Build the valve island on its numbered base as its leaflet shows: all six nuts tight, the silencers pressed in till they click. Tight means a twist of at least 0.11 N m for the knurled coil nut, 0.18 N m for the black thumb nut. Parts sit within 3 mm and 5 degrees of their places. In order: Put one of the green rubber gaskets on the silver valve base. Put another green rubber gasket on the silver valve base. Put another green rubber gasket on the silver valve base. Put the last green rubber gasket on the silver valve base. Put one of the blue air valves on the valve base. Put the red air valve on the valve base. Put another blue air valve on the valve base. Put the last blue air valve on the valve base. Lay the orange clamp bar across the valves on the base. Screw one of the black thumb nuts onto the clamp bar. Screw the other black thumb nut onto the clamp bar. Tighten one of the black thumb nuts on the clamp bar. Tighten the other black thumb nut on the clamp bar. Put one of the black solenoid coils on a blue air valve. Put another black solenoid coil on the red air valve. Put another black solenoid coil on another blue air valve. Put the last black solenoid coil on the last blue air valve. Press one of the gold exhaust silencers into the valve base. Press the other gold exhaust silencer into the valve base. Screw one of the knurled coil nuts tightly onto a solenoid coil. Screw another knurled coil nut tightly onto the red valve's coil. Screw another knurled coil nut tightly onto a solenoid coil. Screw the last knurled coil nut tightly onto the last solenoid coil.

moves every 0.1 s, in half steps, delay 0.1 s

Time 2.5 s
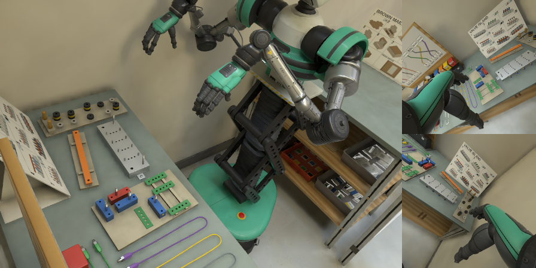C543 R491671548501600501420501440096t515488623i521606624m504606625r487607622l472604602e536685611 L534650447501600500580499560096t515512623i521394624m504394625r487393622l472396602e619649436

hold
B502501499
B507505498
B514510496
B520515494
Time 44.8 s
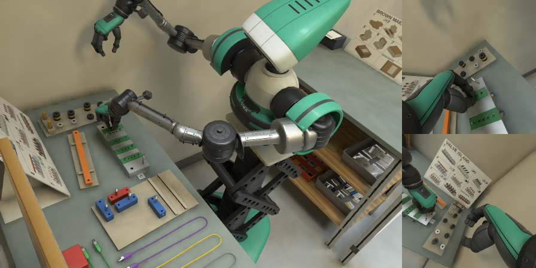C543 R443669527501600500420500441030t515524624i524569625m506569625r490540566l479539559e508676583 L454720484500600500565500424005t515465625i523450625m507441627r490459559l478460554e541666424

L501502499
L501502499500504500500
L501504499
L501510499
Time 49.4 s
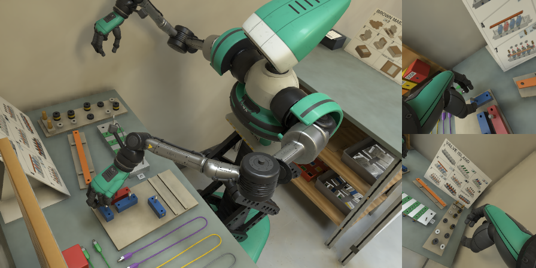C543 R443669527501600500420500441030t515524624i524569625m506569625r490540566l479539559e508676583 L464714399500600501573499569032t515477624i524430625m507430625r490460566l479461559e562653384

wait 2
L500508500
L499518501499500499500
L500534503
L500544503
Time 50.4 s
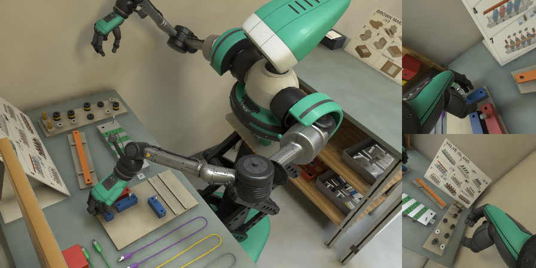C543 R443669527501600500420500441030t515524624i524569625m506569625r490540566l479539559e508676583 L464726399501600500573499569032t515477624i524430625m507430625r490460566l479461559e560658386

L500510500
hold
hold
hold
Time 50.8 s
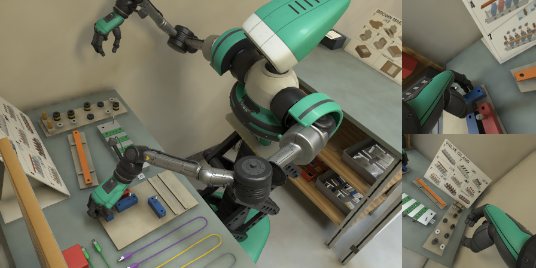C543 R443669527501600500420500441030t515524624i524569625m506569625r490540566l479539559e508676583 L464727399501600500573499569032t515477624i524430625m507430625r490460566l479461559e560659386

Lt500494500i500505500m500504500
hold
Lt500494500i500505500m500505500
Lt500495500i500505500m500505500
Lt500501500i500505500m500502500
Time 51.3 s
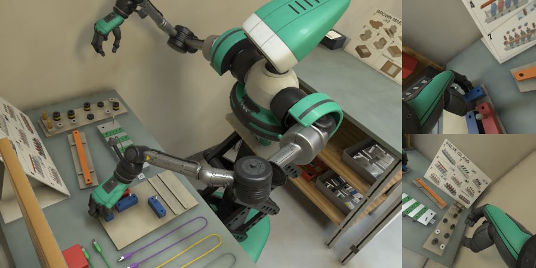C543 R443669527501600500420500441030t515524624i524569625m506569625r490540566l479539559e508676583 L464727399500600500573499569022t515472625i524435626m507435625r490460566l479461559e560659386

Lt500496499i499502499
Lt501490497i499503498m499503498r500500498l500499498
Lt502483495i499504498m499505497r500500497l501500497
Li499506498l501500497
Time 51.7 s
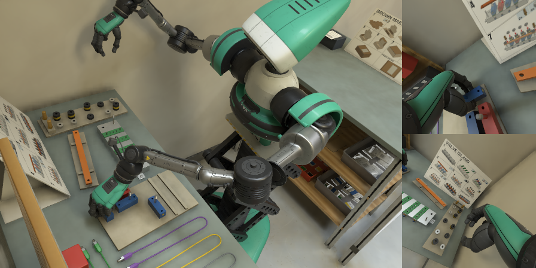C543 R443669527501600500420500441030t515524624i524569625m506569625r490540566l479539559e508676583 L464727399501600500573499569020t515470624i524436625m506435625r490460564l479461558e560659386

Lt501486496i499507498m500506498r500500497l501500497
Lr500500497
Ll500500498
Lr500500497l500500498
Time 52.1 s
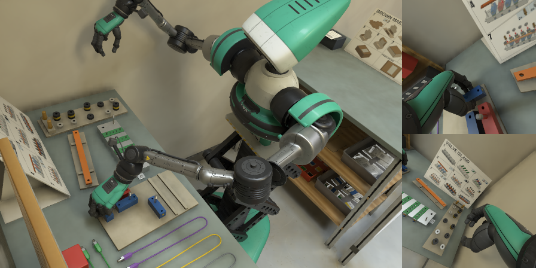C543 R443669527501600500420500441030t515524624i524569625m506569625r490540566l479539559e508676583 L464727399500600500573499569020t515470624i524436625m506435625r491460560l479461554e560659386

hold
hold
Lr499499498l500499498
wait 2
L500488500r500499499l500499499
L501476501
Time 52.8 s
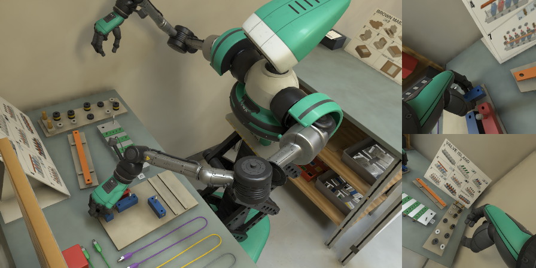C543 R443669527501600500420500441030t515524624i524569625m506569625r490540566l479539559e508676583 L464727399501600500573499569020t515470624i524436625m506435625r490459557l479460551e560658386

L500456500
L501440499r500499499l500499500
L501428499
L501430501500502500500e504464496
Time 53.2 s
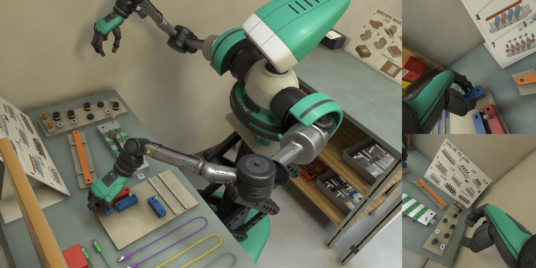C543 R443669527501600500420500441030t515524624i524569625m506569625r490540566l479539559e508676583 L464716399500600500573500569020t515470624i524436625m506435625r490458556l478458551e561654385

L499436511500508500500
L499450523499514499500
L499474547499528499500
L498492566500542500500
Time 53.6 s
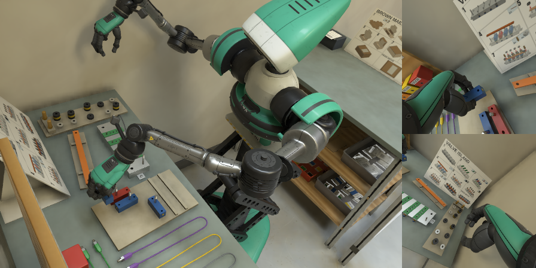C543 R443669527501600500420500441030t515524624i524569625m506569625r490540566l479539559e508676583 L464706406501600499582500557020t515470624i524436625m506435625r490458556l478458551e562649385

L497508581500552500500
L495512585500554500500e496506504
L497514586500556500500e491506508
L497514586500556500500e490508509
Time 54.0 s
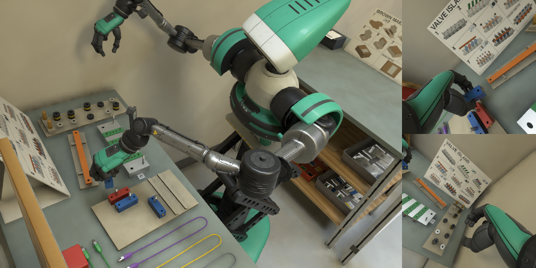C543 R443669527501600500420500441030t515524624i524569625m506569625r490540566l479539559e508676583 L463709423501600499597499522020t515470624i524436625m506435625r490458556l478458551e561651385

L497514586501554501500e487512512
L497516586503554500500
L497512586501556499500
L495512585500556500500
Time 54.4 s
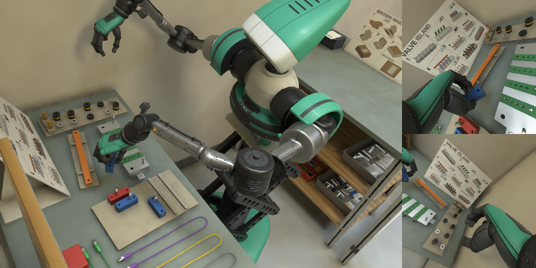C543 R443669527501600500420500441030t515524624i524569625m506569625r490540566l479539559e508676583 L463711438501600499599499488020t515470624i524436625m506435625r490458556l478458551e557653389

L495514588501554501500
L495514588501554501500
L497514586500556500500
L497512586500556500500
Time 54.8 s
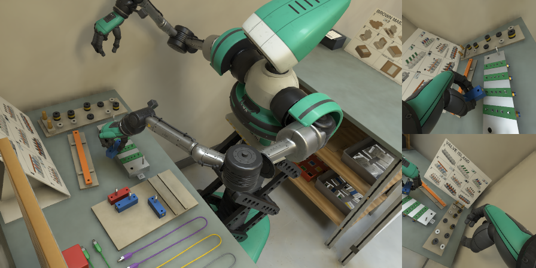C543 R443669527501600500420500441030t515524624i524569625m506569625r490540566l479539559e508676583 L462714456501600499587499451020t515470624i524436625m506435625r490458556l478458551e552658396

L497514583500554500500e470522554
L497512578501550501500
L498508558501538501500
L499506538501524501500
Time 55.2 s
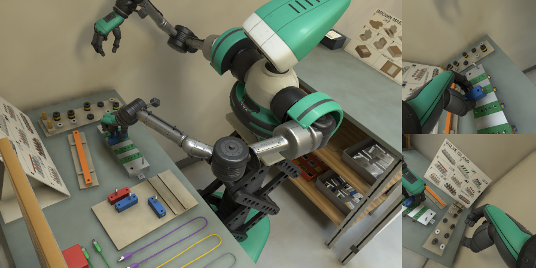C543 R443669527501600500420500441030t515524624i524569625m506569625r490540566l479539559e508676583 L462717472500600500566500425020t515470624i524436625m506435625r490458556l478458551e546663407

L499502517500512500500
hold
hold
hold
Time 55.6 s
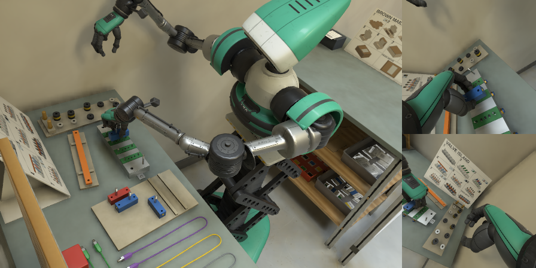C543 R443669527501600500420500441030t515524624i524569625m506569625r490540566l479539559e508676583 L461717474500600500562500421020t515470624i524436625m506435625r490458556l478458551e545664410

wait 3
L501500499501500501500t500487496m500507497r500499499
L503502497
L503502497501502501500
L501502499
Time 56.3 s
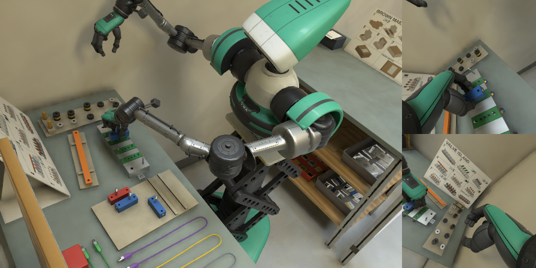C543 R443669527501600500420500441030t515524624i524569625m506569625r490540566l479539559e508676583 L462718474500600500561501421020t514470624i524436625m507435625r490457556l478458551e546665409

L501504499
L503508500501500499500
L503514500
L500516500
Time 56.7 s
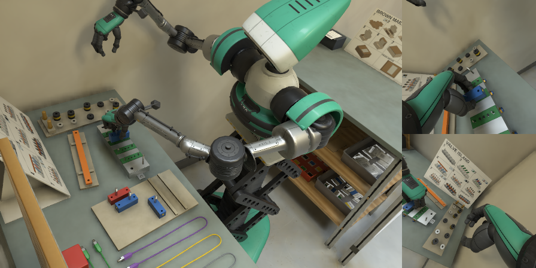C543 R443669527501600500420500441030t515524624i524569625m506569625r490540566l479539559e508676583 L462720474500600501561501421020t514470624i524436625m507435625r490457556l478458551e546666409

L500516500
L500512500
hold
hold
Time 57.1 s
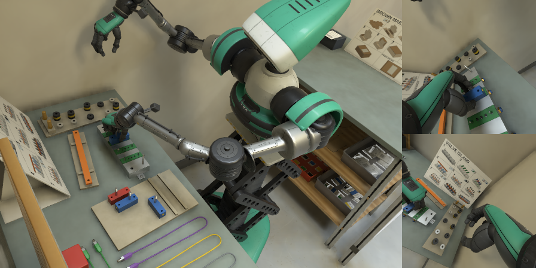C543 R443669527501600500420500441030t515524624i524569625m506569625r490540566l479539559e508676583 L462722474500600501561501421019t514470624i524436625m507435625r490457556l478458551e546667409

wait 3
Lt501493498i499503499m500503499
L501498499t501500500i500501500m500501500
Lt500501500i500499500m500499500
Lt500502500i500498500m500498500
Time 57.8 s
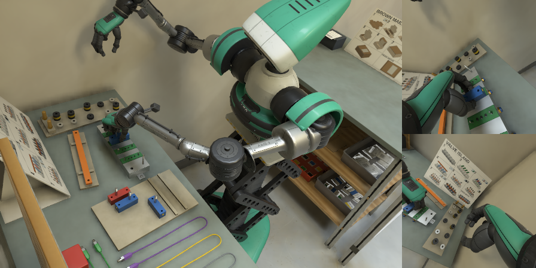C543 R443669527501600500420500441030t515524624i524569625m506569625r490540566l479539559e508676583 L462722474500600501561501421023t515472624i524434625m507434625r490457556l478458551e546667409

Li500498500m500498500
Lt500503500i500497500m500497500
Lt500503500r500500501
L500498500t500503500i500498500r500501502l500500503
L500490500t500508500i500493500m500493500r500502506l500501503
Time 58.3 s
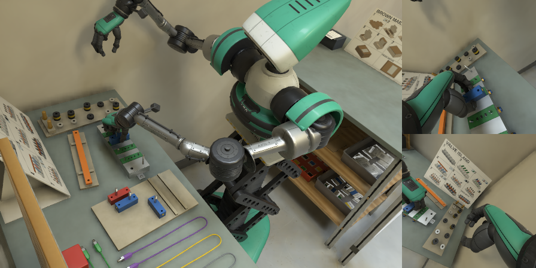C543 R443669527501600500420500441030t515524624i524569625m506569625r490540566l479539559e508676583 L462722474500600501561501421029t515475624i524432625m507431625r490457556l478458551e546667409

L500478500t500513500i500488500m500488500r500501504l501502506
L500460500t500517500i500483500m499484500r500503504l500501503
L500446500t500518500i500482500m499483500r500502503e499468493
L502442493500494500500t501514500i500486500m500487500r500501503l500500502
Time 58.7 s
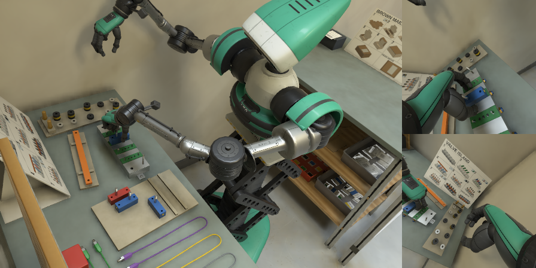C543 R443669527501600500420500441030t515524624i524569625m506569625r490540566l479539559e508676583 L462715474500600501561501421064t514492624i524414625m506414625r490461562l478460556e546664408

L504448483500486500500m500492500r500500502
L509468465500474500500r500500502
L511488447500462500500t500501500r500500502l500500501
L512502436500452500500r500499501
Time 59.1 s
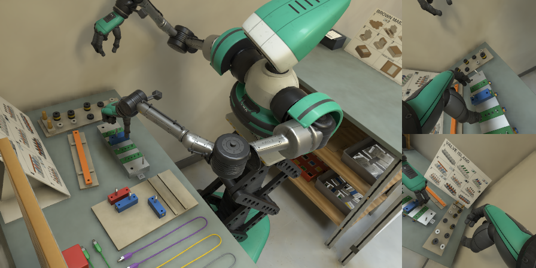C543 R443669527501600499420500441030t515524624i524569625m506569625r490540566l479539559e508676583 L463708469500600501571501430079t515500624i524406625m506406625r490461565l478460558e549658401

L514504431501448499500r500499501l501501501
L515506433501446499500e531472456
L515508433499446499500
L514508431499446499500
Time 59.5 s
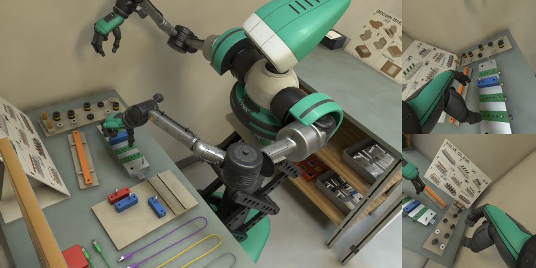C543 R443669526501600500420500441030t515524624i524569625m506569625r490540566l479539559e508676583 L465709455499600501592501460080t515501624i524406625m506406625r490460566l479461559e555653392

L514506431499446499500
L512506430500446500500
L514508431500446500500
L514508431500446497500e516490485
